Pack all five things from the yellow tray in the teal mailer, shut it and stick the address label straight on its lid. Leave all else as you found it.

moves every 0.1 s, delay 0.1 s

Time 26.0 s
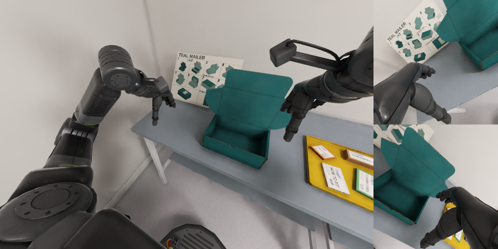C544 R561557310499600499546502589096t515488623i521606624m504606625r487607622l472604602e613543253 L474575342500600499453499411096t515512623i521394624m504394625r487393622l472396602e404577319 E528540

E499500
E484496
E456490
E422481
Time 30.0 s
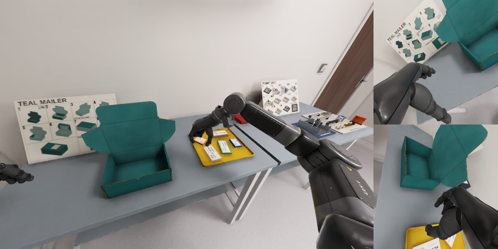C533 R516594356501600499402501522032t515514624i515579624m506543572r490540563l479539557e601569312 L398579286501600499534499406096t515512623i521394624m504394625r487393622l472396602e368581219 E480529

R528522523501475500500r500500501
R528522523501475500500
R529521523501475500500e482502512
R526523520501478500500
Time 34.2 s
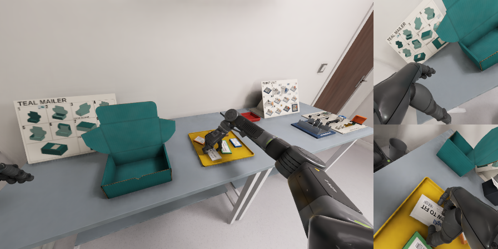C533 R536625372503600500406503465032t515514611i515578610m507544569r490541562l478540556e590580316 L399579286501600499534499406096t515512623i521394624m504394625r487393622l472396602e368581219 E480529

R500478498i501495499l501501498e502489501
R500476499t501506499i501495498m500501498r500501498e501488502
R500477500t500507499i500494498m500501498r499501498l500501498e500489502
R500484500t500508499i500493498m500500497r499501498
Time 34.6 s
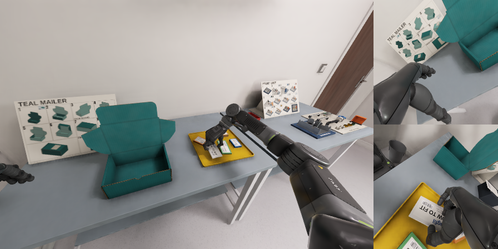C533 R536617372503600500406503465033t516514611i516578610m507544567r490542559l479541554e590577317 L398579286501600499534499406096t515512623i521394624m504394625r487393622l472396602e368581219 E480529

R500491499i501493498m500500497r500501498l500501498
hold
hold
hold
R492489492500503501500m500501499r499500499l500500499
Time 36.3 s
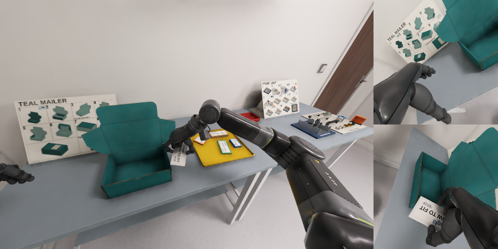C533 R490597341502600499401502511033t515514611i516578610m507545563r489543556l478542551e585572320 L398579286501600499534499406096t515512623i521394624m504394625r487393622l472396602e368581219 E480529

R441497489500515500500
R440499500500514500500
R441502506500514501500
R450510509500512501500
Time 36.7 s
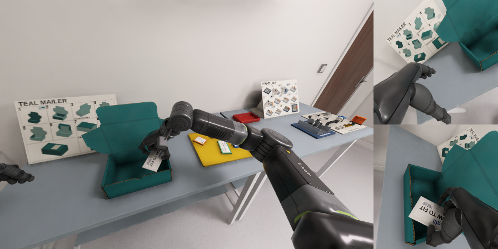C533 R466596336502600499405502531033t515514611i516578610m507545563r489543556l478542551e565570327 L399579286501600499534499406096t515512623i521394624m504394625r487393622l472396602e368581219 E480529

R463521508500510500500
R480532505
R492540502
R500543500501501501500e503521496
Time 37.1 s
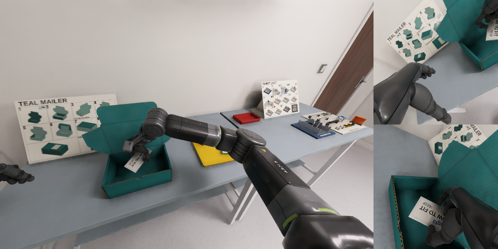C533 R450604339502600498410502543033t515514611i516578610m507545563r489543556l478542551e550572328 L399579286501600499534499406096t515512623i521394624m504394625r487393622l472396602e368581219 E480529

R502542500
R502534499
R501527499
R501519500
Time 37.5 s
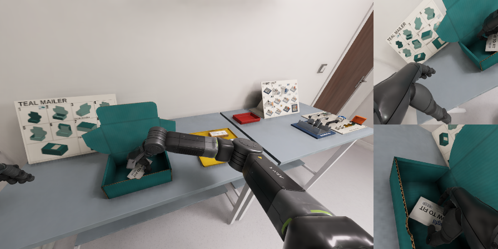C533 R449620339501600499410501544033t515514611i516578610m507545563r489543556l478542551e550581326 L399579286501600499534499406096t515512623i521394624m504394625r487393622l472396602e368581219 E480529

R501514501
R501508501
hold
hold
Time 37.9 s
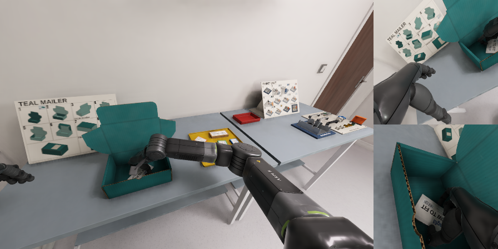C533 R449626339501600499410501544033t515513611i516578610m507545563r489543556l478542551e551584325 L399579286501600499534499406096t515512623i521394624m504394625r487393622l472396602e368581219 E480529

hold
R501498500t500506499i500495499
R501495500t500502500i500498500
R501491500t500499501i500500501
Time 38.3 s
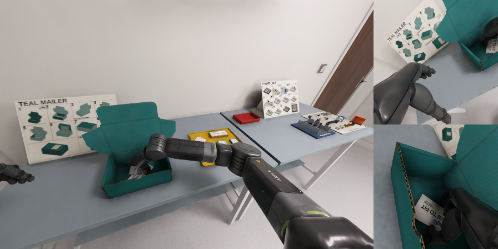C533 R449626340501600499410502544033t515514611i516578610m507545563r489543556l478542551e550584325 L399579286501600499534499406096t515512623i521394624m504394625r487393622l472396602e368581219 E480529

R501487500t500498502i500501502
R502476500t499498504i500503504
R503464500t500495507i500508510m500499504r500499502l500499503
R503449500t500495507m500498507r501497504e498472507
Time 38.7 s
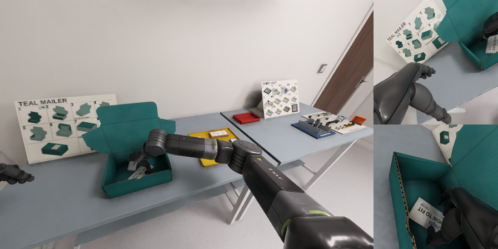C533 R449619340501600499410501544037t515511614i515581614m507545563r489543556l478542551e550582326 L399579286501600499534499406096t515512623i521394624m504394625r487393622l472396602e368581219 E480529

R507442500i500504505m500498507r500498506l501498506e501468507
R525450496500497500500m500500506r500499504l501499503e518474504
R545465491500494500500m499500505l500500503
R560481489500493500500r500500502l500500502
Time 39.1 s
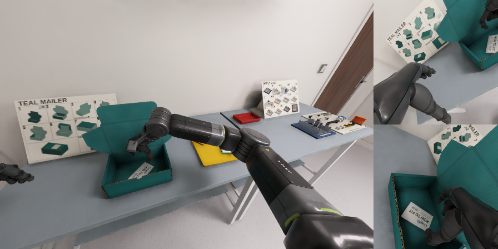C533 R455600339501600499409501542043t515507620i515587621m507543572r490540562l478540556e553571328 L399579286501600499534499406096t515512623i521394624m504394625r487393622l472396602e369581219 E480529

R566491490499492500500
R567498500499491499500r500500502
R565501511499491499500r500500502l501500501
R563503522499492500500
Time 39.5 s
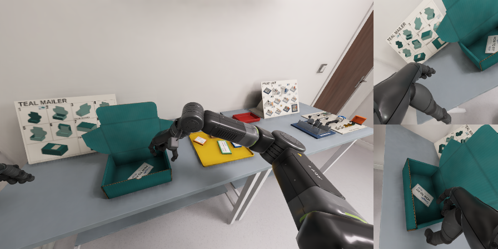C533 R480596337501600500405501531044t515507620i515587621m506543574r490540564l478540558e576570324 L398579286501600499534499406096t515512623i521394624m504394625r487393622l472396602e368581219 E480529

R560504530499492500500
R558505536500492500500l500499501e534497481
R556505538500492499500
R556504540500492499500
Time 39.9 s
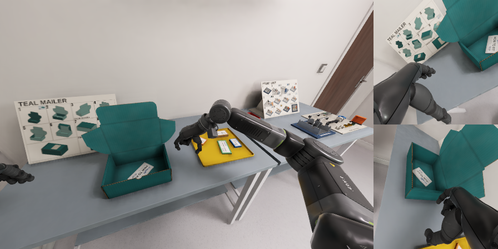C533 R504598350501600499402501520044t515507620i515587621m506543574r490540566l479539559e594571316 L398579286501600499534499406096t515512623i521394624m504394625r487393622l472396602e368581219 E480529

R555504538500492500500
R556506538500492500500
R556509537500492500500
R555509537500493499500
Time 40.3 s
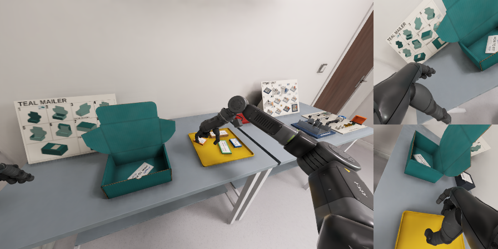C533 R527600365501600499400501509044t515507620i515587621m506543574r490540566l478539560e601571311 L398579286501600499534499406096t515512623i521394624m504394625r487393622l472396602e368581219 E480529

R554509537501493499500e493497506
R551512535501492499500e487496510
R546518531501492499500e482497513
R533525521500494499500
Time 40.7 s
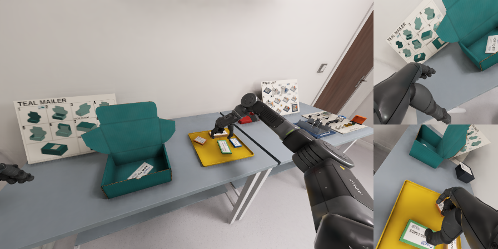C533 R549605380501600499400501499044t515507620i515587621m506543574r490540566l478539560e598570313 L398579286501600499534499406096t515512623i521394624m504394625r487393622l472396602e368581219 E480529

R519527511501496499500
R508519503
hold
hold
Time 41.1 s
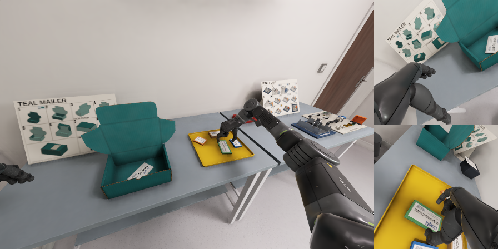C533 R556614384501600499400501494044t515507620i515587621m506543574r490540566l478539560e593572316 L398579286501600499534499406096t515512623i521394624m504394625r487393622l472396602e368581219 E480529

hold
hold
R500506500
R500514500
R500519500499501499500
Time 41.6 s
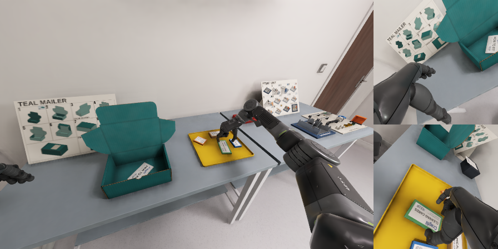C533 R556615385501600500400501494044t515507620i515587621m506543574r490540566l478539560e593572316 L398579286501600499534499406096t515512623i521394624m504394625r487393622l472396602e368581219 E480529

R500518500
R499515499500500499500
R499511499
R499506499
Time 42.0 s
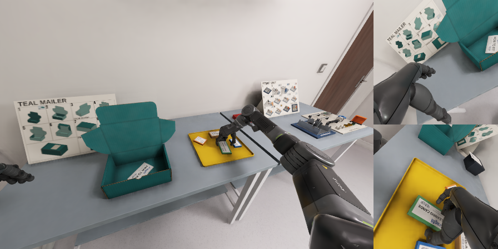C533 R556623385502600499400502495044t515507620i515587621m506543574r490540566l478539560e592575316 L398579286501600499534499406096t515512623i521394624m504394625r487393622l472396602e368581219 E480529

hold
hold
hold
R500504499t500504494i500495492
R500507499t500505492
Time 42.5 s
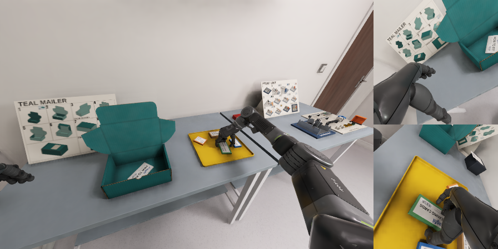C533 R556624385502600499400502495043t515507620i515587621m506543574r490540566l478539560e592576316 L398579286501600499534499406096t515512623i521394624m504394625r487393622l472396602e368581219 E480529

R500507499t500505492i500496492
R500506499t501505493i501496493
R500504499t501505495i501495495
R500503499t500500501i500499501
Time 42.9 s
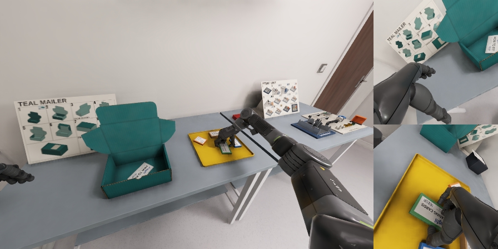C533 R556627385503600499400503495034t515513610i516581610m506543574r490540566l478539560e591577316 L398579286501600499534499406096t515512623i521394624m504394625r487393622l472396602e368581219 E480529

Rt500502502i500496502m500500499r500500499l501500499
Rt499505502i500493501m501500497r500500497l501500497
Rt500508500i501492499
R502501500m500500497r500500497l501500497
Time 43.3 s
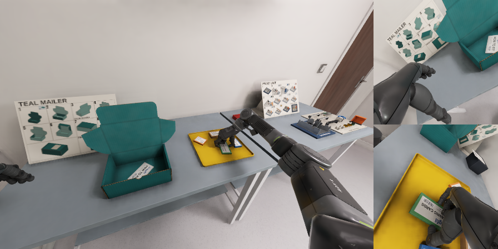C533 R556627385502600499400502495033t515513610i516579610m506543573r490540564l479539559e591577316 L398579286501600499534499406096t515512623i521394624m504394625r487393622l472396602e368581219 E480529

R502499500t500508499i501493498m500500497r500500497l501501497
R501496500m500500497
R500490499t500508499m500500497r500500497l500500498
R500484499m500500497l500500498
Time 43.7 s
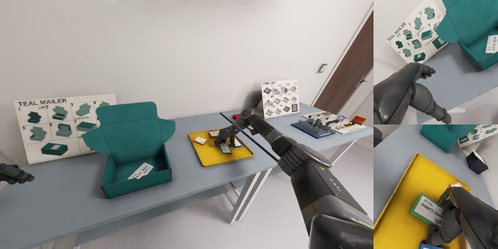C533 R556627385503600499400503495032t515514610i516579610m506543569r490540561l479540555e591577316 L398579286501600499534499406096t515512623i521394624m504394625r487393622l472396602e368581219 E480529

R500479498m500500497r500501497l500500498
R500477499
R500477499m500501498l500501499
R500480499
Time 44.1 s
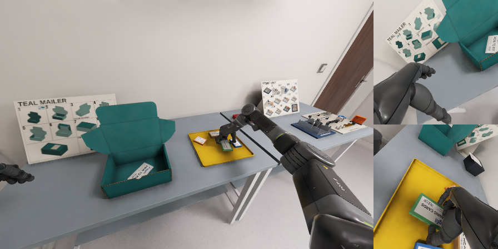C533 R556620385503600499400503495032t515514610i516579610m506543565r490541558l479540552e592575316 L398579286501600499534499406096t515512623i521394624m504394625r487393622l472396602e368581219 E480529

R500486499m500501498r500501499l500501499
hold
hold
Rr499501499l500501499
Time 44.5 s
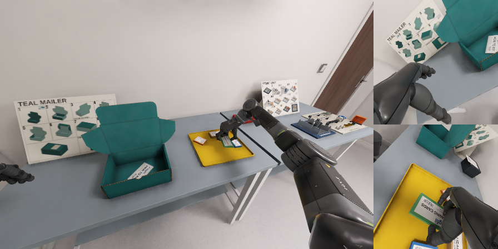C533 R556615385503600499400503495033t515514610i516579610m506545563r490541557l478541551e592573316 L398579286501600499534499406096t515512623i521394624m504394625r487393622l472396602e368581219 E480529

hold
R495493495500501500500
R486483490500503500500e511495494
R475475482500505501500e517494490
R465472475500506501500e518495488
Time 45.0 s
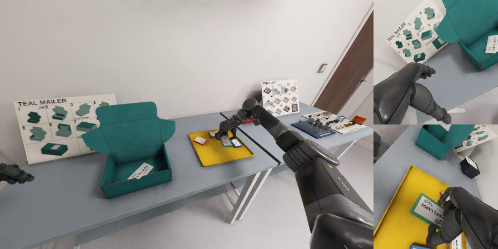C533 R553612383503600499400503496033t515514610i516579610m506545563r490542556l478542551e594572315 L398579286501600499534499406096t515512623i521394624m504394625r487393622l472396602e368581219 E480529

R458476470500507501500e515498490
R454480467500507501500e511498492
R452486466500507501500
R451491465500507501500
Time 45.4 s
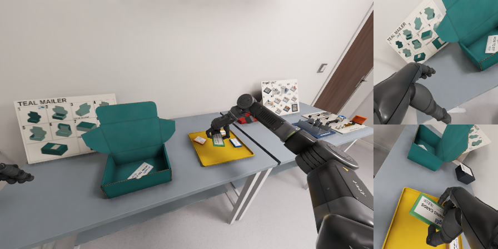C533 R537603373502600499400502506033t515514610i516579610m506545563r490542556l478542551e600570312 L398579286501600499534499406096t515512623i521394624m504394625r487393622l472396602e368581219 E480529

R451495465500507500500
R452495464500506500500
R451493464500506501500
R450492465499507501500e485498511
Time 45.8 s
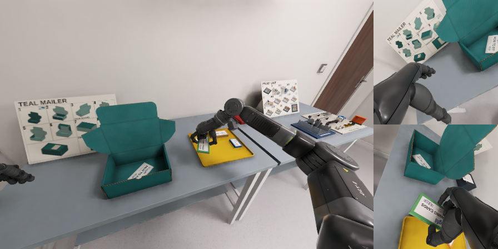C533 R518600359502600499401502515033t515514610i516579610m506545563r490542556l478542551e600571312 L398579286501600499534499406096t515512623i521394624m504394625r487393622l472396602e368581219 E480529

R450492467499507501500e481496514
R451493468500507500500
R450494469500507500500
R448495472500507500500
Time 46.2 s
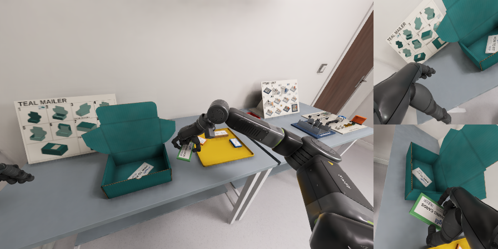C533 R497597346502600499403502524033t515514610i516579610m506545563r490542556l478542551e592570317 L399579286501600499534499406096t515512623i521394624m504394625r487393622l472396602e368581219 E480529

R445496478500507501500
R443498486500507501500
R441499495500508501500
R441499505500507500500
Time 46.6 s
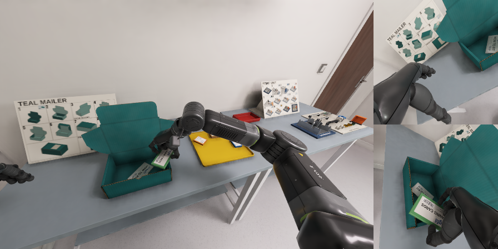C533 R475596337501600498406502534033t515514610i516579610m506545563r490542556l478542551e574570325 L399579286501600499534499406096t515512623i521394624m504394625r487393622l472396602e368581219 E480529

R446503509501507500500e447495507
R455513509501506500500e457500503
R470524506501504501500e472510499
R485534503e487519497
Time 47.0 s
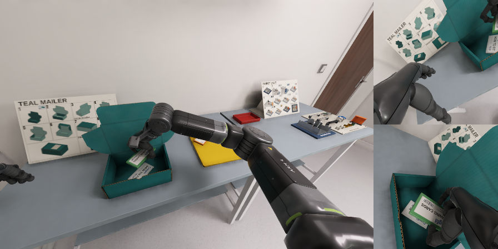C533 R453599339502600498409502542032t515514610i516579610m506545563r490542556l478542551e553569328 L399579286501600499534499406096t515512623i521394624m504394625r487393622l472396602e368581219 E480529

R496540501e499521496
R501544499e503523496
R502539499
R502531498
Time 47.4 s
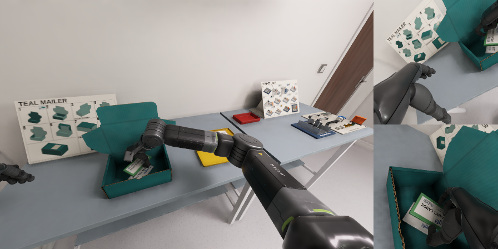C533 R448612340501600499410502544032t515514610i516579610m506545563r490542556l478542551e549577327 L399579286501600499534499406096t515512623i521394624m504394625r487393622l472396602e368581219 E480529

R501522499
R502516499
R502510500
R502504500
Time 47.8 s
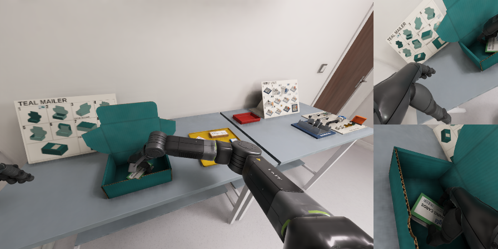C533 R449624340501600499410501544032t515514610i516579610m506545563r490542556l478542551e550582326 L399579286501600499534499406096t515512623i521394624m504394625r487393622l472396602e368581219 E480529

hold
hold
R501498500t501504500i500496500
R501495499t500500501i500499500
R501491500t500499502i500501502
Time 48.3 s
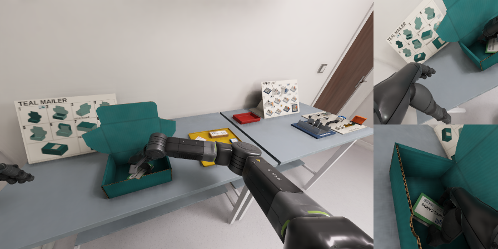C533 R449626340501600499410501544033t515514610i516579610m506545563r490542556l478542551e550583326 L399579286501600499534499406096t515512623i521394624m504394625r487393622l472396602e368581219 E480529

R501486499t499499503i500502503
R502475499t499499503i500502504
R501462498t500498503i500504505m500499505r500498503l500499501
R502448499t501498502m500499506r500498506l501498505e497471506
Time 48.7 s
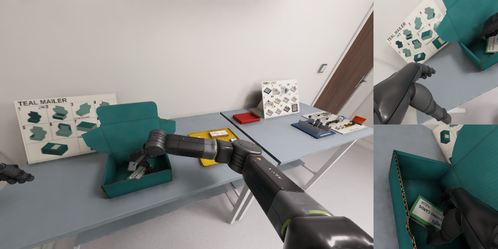C533 R449621340501600499410501544036t515512613i515581614m506545563r490542556l478542551e550581326 L399579286501600499534499406096t515512623i521394624m504394625r487393622l472396602e368581219 E480529

R507441497500501500500t501497502m500500506r500499505l501498504
R528452494500505500500t500498501m500500506l500500504
R551470491499509500500m500500505r500500502l500499504
R566485492499512500500l501499504
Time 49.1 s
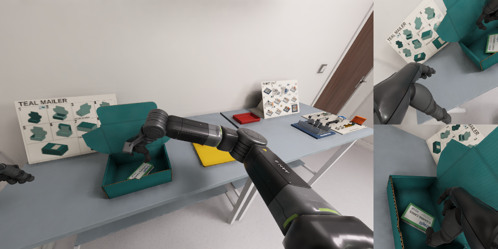C533 R453600339501600499411501546040t515509616i515585617m506544570r490540561l478540555e553570328 L399579286501600499534499406096t515512623i521394624m504394625r487393622l472396602e368581219 E480529

R570492496499513500500m500500502r500500502
R567499509499513499500r500500502e558497486
R563503523500513499500r500500502e553497483
R556505537500513499500r500500502e545499482
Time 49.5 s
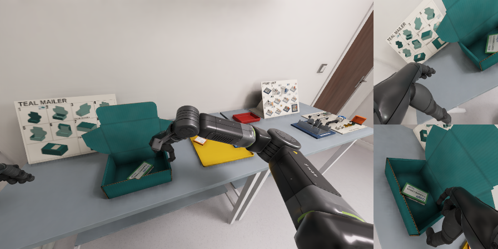C533 R478596338500600499421501561040t515509616i515584617m506544574r490540564l479539559e576569325 L399579286501600499534499406096t515512623i521394624m504394625r487393622l472396602e368581219 E480529

R551506544499512500500e535500483
R547506549499512500500e528500485
R547507551500512500500e522500487
R546506551501512500500
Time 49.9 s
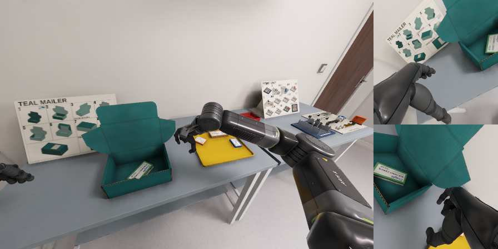C533 R500599356500600498432502574040t515509616i515584617m506544574r490540566l479539559e592569318 L398579286501600499534499406096t515512623i521394624m504394625r487393622l472396602e368581219 E480529

R547506550501512499500
R547506548500512499500
R547505548500512500500
R547504549501513500500
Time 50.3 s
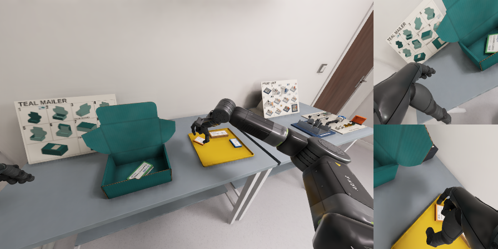C533 R518602376500600498445502584040t515509616i515584617m506544574r490540566l479539559e597569314 L398579286501600499534499406096t515512623i521394624m504394625r487393622l472396602e368581219 E480529

R546503549501512500500
R546503551501511500500e493495506
R546504551501511500500e488496509
R543509548501512499500e484499510
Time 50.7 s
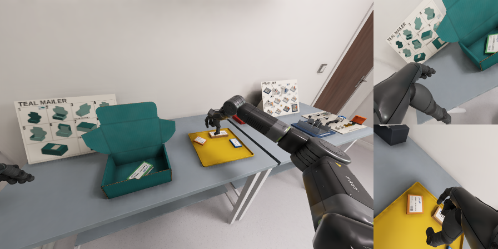C533 R537603397499600497460502592040t515509616i515584617m506544574r490540566l479539559e596569315 L398579286501600499534499406096t515512623i521394624m504394625r487393622l472396602e368581219 E480529

R537517542501512499500
R525524528501510499500
R513526515501506500500
R505518505
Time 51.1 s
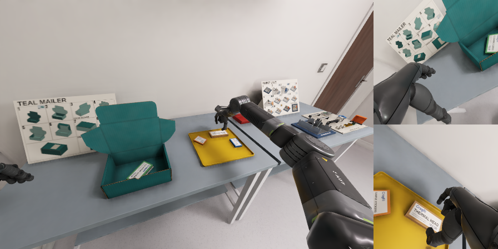C533 R552610414499600497475503597040t515509616i515584617m506544574r490540566l479539559e590569318 L399578286501600499534499406096t515512623i521394624m504394625r487393622l472396602e368581219 E480529

hold
hold
hold
hold
